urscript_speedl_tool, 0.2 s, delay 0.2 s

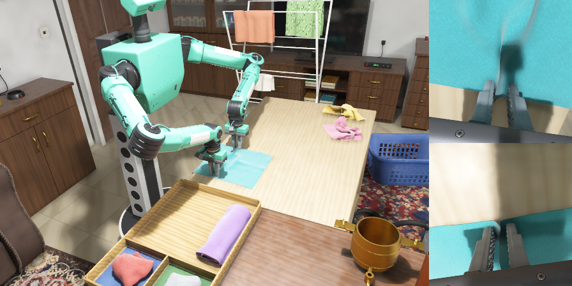R -58 874 1227, 0 100 0, -89 0 46, 16. L 55 874 1446, 0 100 0, -88 0 47, 17. Base. Camera 1668, -3 51 86, 100 7 0

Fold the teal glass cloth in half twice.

speedl(in_tool([0.000, -0.001, -0.002, 0.01, 0.02, 0.00]), a=5) # right
rq_move(212) # right
speedl(in_tool([0.003, -0.001, 0.005, 0.00, 0.00, 0.00]), a=5) # left
rq_move(207) # left
set_base([0.000, 0.000, 0.00])
